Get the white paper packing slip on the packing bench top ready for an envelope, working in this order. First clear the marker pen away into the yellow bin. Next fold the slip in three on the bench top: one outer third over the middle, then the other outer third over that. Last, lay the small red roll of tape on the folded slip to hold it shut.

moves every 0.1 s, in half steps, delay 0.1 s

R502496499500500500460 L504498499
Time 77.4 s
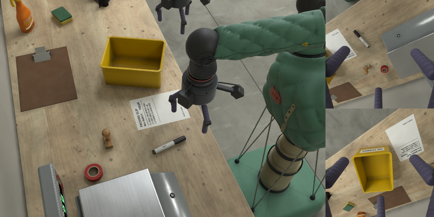C554 R511706492500600500532500405102e588616524 L520693386500600500532500405102e608623390

R501504485500500500460
R502516461500498500460
R499532429500496500500
R498546399500494500467 L502496499
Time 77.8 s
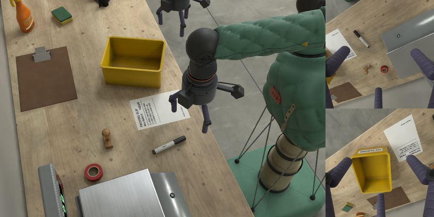C554 R510708489500600500533500405087e586616523 L520693386500600500532500405102e608623390

R495556379500492500500
R496560370501492502500
R496560370499492503500
R498560370499492503500
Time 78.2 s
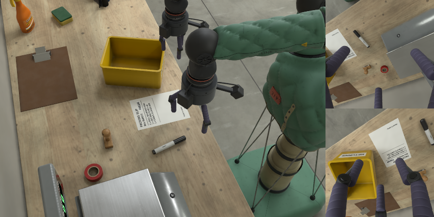C554 R509718468500600501537501407061e578621513 L520693385500600500532500405102e608623390

R496560370498492501500
R496562370498492501500
R495568373498492501500 L503498501
R495576379498492501500
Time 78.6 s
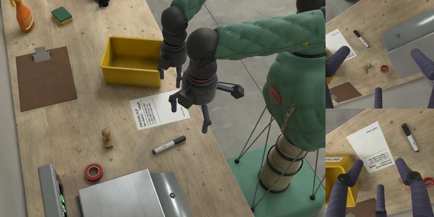C554 R507729446500600501541500409061e569628498 L520693385500600500532500405102e608623390

R497590391498494501500
R498602406498494501500
R498614420
R497618429499496503500
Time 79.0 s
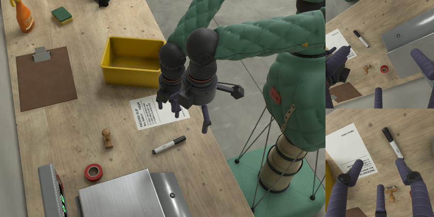C554 R506746427501600501545500411061e561640483 L520693385500600500532500405102e608623390

R498604444
R499582458
R500550475
R501524489496498501500
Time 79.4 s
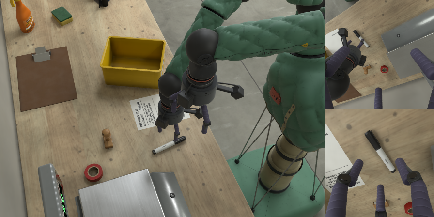C554 R505763417500600501546501411061e556654472 L520693385500600500532500405102e608623390

hold
hold
hold
hold
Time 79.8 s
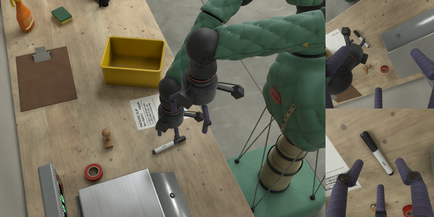C554 R505765416500600500547500412061e556656471 L520693385500600500532500405102e608623390

hold
R503494501
R503492503
hold
hold
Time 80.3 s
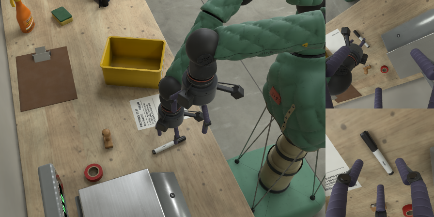C554 R505765416500600500547500412061e556656471 L520693385500600500532500405102e608623390

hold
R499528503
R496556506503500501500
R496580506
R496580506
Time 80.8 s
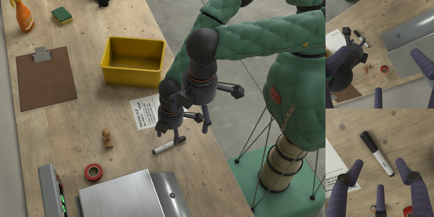C554 R505769417500600500547500412061e555659470 L520693385500600500532500405102e608623390

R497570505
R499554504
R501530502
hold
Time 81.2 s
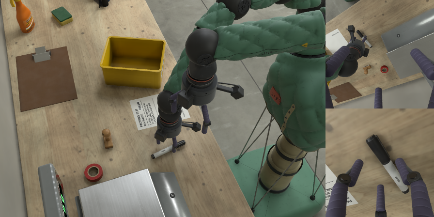C554 R504782417500600501547501412061e552668468 L520693385500600500532500405102e608623390

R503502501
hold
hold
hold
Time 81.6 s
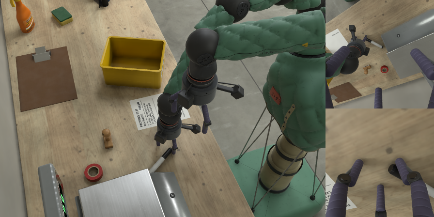C554 R504784417500600501547501412061e552669468 L520693385500600500532500405102e608623390

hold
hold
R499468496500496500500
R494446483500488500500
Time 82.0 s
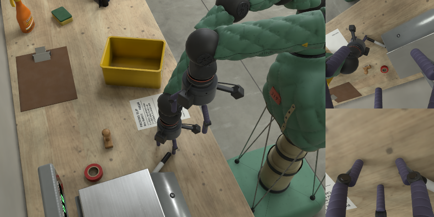C554 R504784417500600501547501412061e552669468 L520693385500600500532500405102e608623390

R474446448500466500500
R461472416500444500500
R458504407499438498500
R465522421500448500500
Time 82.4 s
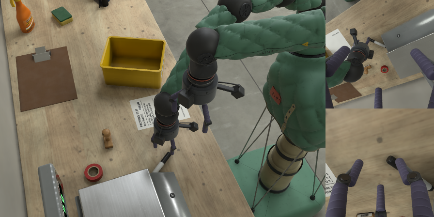C554 R500777410500600501561501421061e552670464 L521693386500600500532500405102e608623390

R480534454500468500500
R491534480
R499524498
hold
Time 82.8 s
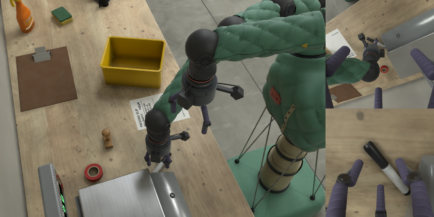C554 R495782399501600501578500438061e553685455 L520693385500600500532500405102e608623390

R501502504
hold
hold
R502470499498498501500
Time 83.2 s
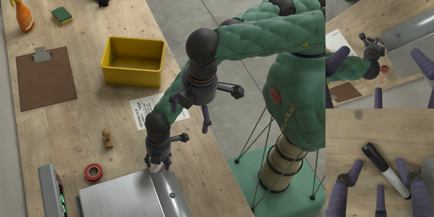C554 R495784399500600501578500438061e553686455 L520693385500600500532500405102e608623390

R500450494498496501500
R499458479500488500500
R500494470500484500500
R502526474502486499500
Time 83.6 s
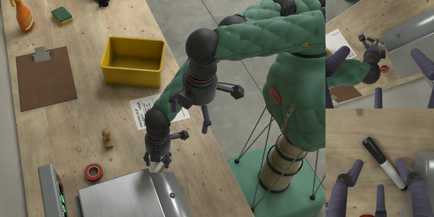C554 R494778398500600500580500440061e553683454 L520693385500600500532500405102e608623390

R500536487
R501524497
hold
R503498503498500501500
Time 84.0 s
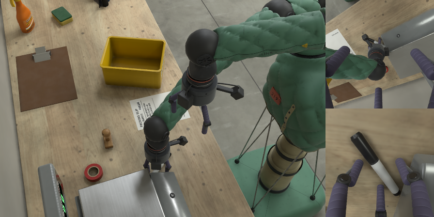C554 R494784394500600501583500445061e554692450 L520693385500600500532500405102e608623390

hold
R504498505
hold
hold
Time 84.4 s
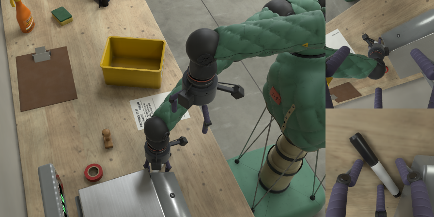C554 R494784394500600501583500445061e554692451 L520693385500600500532500405102e608623390

hold
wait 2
R504496505
hold
hold
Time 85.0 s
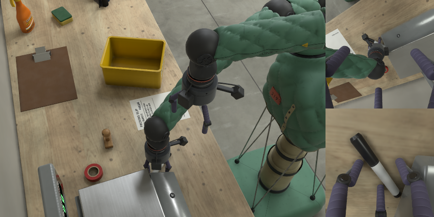C554 R494784394500600501583500445061e554692451 L520693385500600500532500405102e608623390

hold
R503496503500500500460
R503496503500500500460
R503496503500500500460
hold
R503496503500500500460
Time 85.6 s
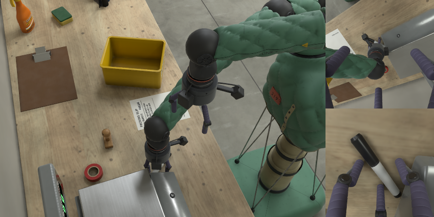C554 R494784394500600501583500445055e554692451 L520693385500600500532500405102e608623390

R503496503500500500460
R503496503500500500470
hold
R503492503
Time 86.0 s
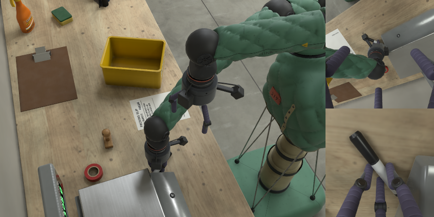C554 R494784394500600501583500445025e554692451 L520693385500600500532500405102e608623390

R503470503
R503442503
R503410501
R504396501
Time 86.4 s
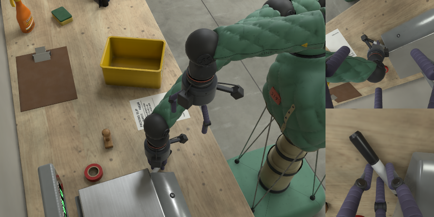C554 R494779395500600501583501445025e554689451 L520693385500600500532500405102e608623390

R504404501
R504424501
R504454501
hold
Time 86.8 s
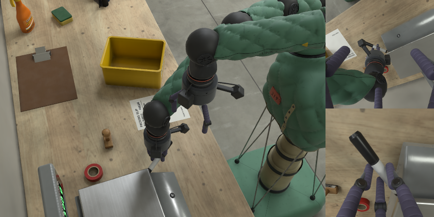C554 R495764395501600502583500445025e555678453 L520693385500600500532500405102e608623390

hold
hold
R497486499
R497486503495502504500
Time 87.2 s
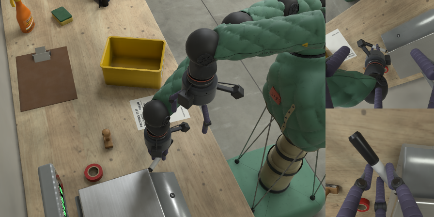C554 R495764395501600502583500445025e555678453 L520693385500600500532500405102e608623390

R489476531495508504500
R482462565497518503500 L506500504498502501500
R475450606498530501500 L517516518496510506500
R475448631499536498500 L531536536491522511500
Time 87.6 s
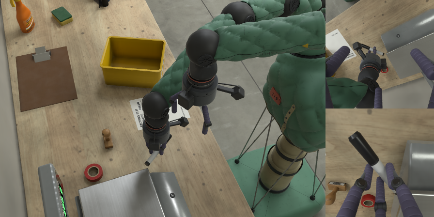C554 R493760401500600501580501440024e554672457 L521693385500600500532500405102e608623390

R470446643500540500500 L548558555482536517500
R472448647502540499500 L564574569477546520500
R470456649502540499500 L573584579472554522500
R468464650502540499500 L576588582469556521500
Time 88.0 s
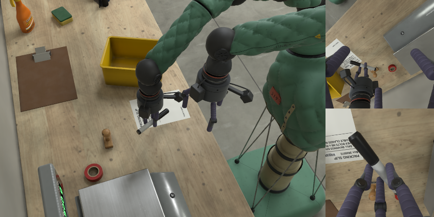C554 R488751425500600500564500423024e552658474 L529704394489599490511492401102e617618391

R468474650502542499500 L575588584468556519500
R469482652502542499500 L576590586465554516500
R469488652502542499500 L576590586465552514500
R469492652502542499500 L576590586462550513500
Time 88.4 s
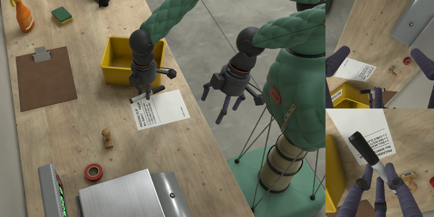C554 R483748451500600501542500409024e551650490 L542720408473593477480471406102e626614396

R469496652502542499500 L575592584461548511500
R468498650502542499500 L574596582461546509500
R468498650500542500500 L571602579461542509500
R468496648500542500500 L566608575462540507500
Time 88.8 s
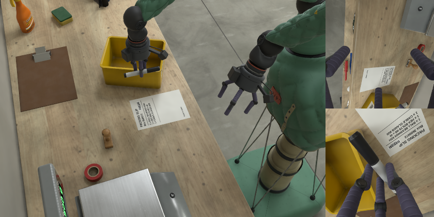C554 R477748478501600501518501402024e551649504 L555737423459584466458449425102e624617407

R470496643503542501500 L562612570464536506500
R474496629503538501500 L558612565466532505500
R483496599503528501500 L549594551472526503500
R490496565502518499500 L537570536480518503500
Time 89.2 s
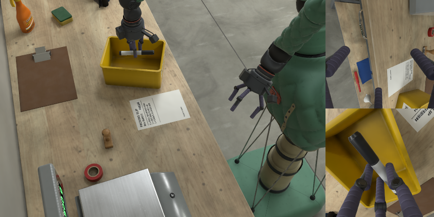C554 R472748502501600501494501400024e551650516 L565757435448574458447433448102e614629427

R498496530 L523538519488510502500
hold
hold
R502496499
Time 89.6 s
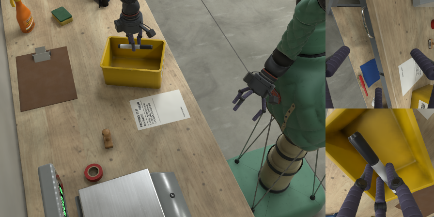C554 R471748508502600501488501401024e550652520 L569764439444570456445429456102e610638439

L504498499
R502502499
R501532497499502503500
R499570496499504504500
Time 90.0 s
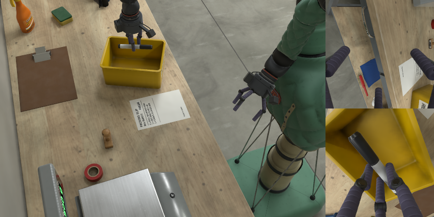C554 R471748508502600501488501401024e550652520 L569764439444570456445429456102e610638439

R499602496
R499616496499502503500
R503616497
R504608499
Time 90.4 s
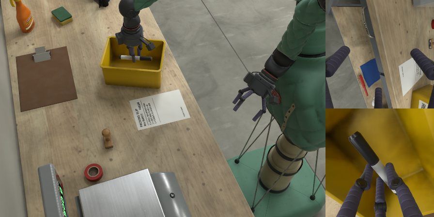C554 R470766508501600501487501401024e547660519 L569764439444570456445429456102e610638439

R504588499
R504566499
R502536499
R502514499 L502498499
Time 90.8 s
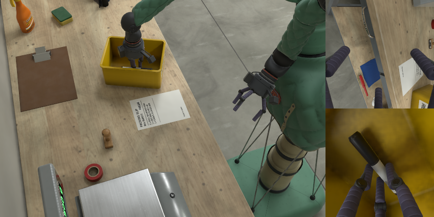C554 R470781508500600500487500401024e543671519 L569764439444570456445429456102e610638439

hold
hold
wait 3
R503498495
hold
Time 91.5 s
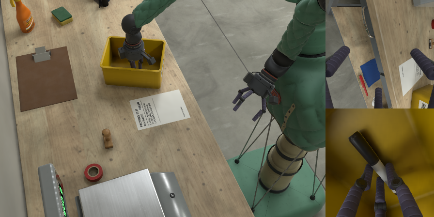C554 R470782508500600500487500401024e543672519 L569764439444570456445429456102e610638439

hold
hold
R505498496500500500521 L504496499500502500485
hold
hold
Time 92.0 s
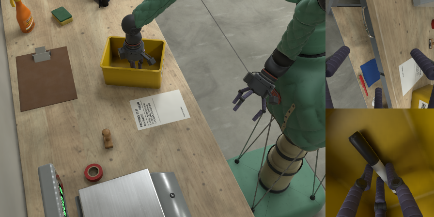C554 R470782507499600501486500401024e543672519 L569764439444570456445429456102e610638439

L502498499
R502496499
hold
R502492499
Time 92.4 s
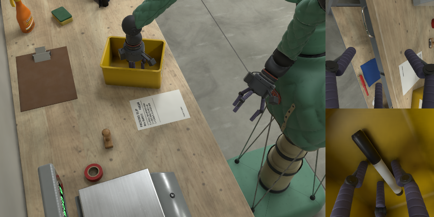C554 R470783507500600500486500401046e543672519 L569764439444570456444429457087e610638439

R502468499
R502434499 L502496499502500499500
R502396499
R506374498
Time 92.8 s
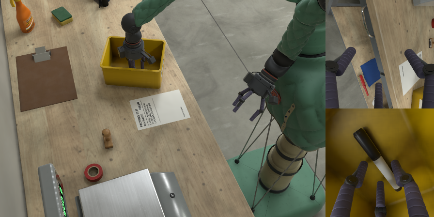C554 R470779507500600500486500401046e543669519 L569764439444571456444429457087e610638439

R507360496500502500500 L502498499
R511360488500506500500 L502498499
R527392455499528498500
R549434414499554498500
